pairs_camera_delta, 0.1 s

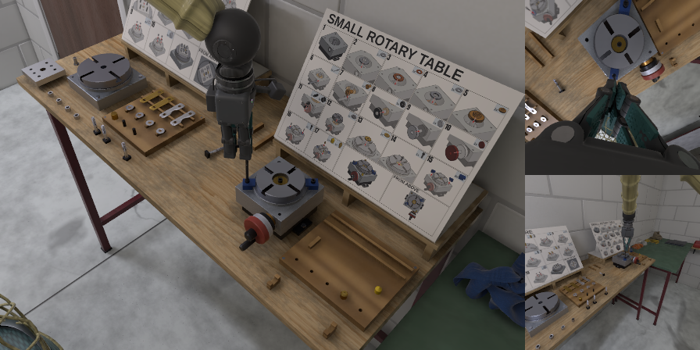R -46 -50 905, 0 70 71, -14 70 -70, 4. Base. Camera 1650, 0 -70 -71

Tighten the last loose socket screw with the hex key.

position x=+0 y=+0 z=+3 rotation rx=+0.1 ry=+5.4 rz=+5.6 grip=-4 | base forward=+0 left=+0 turn_left=+0.0
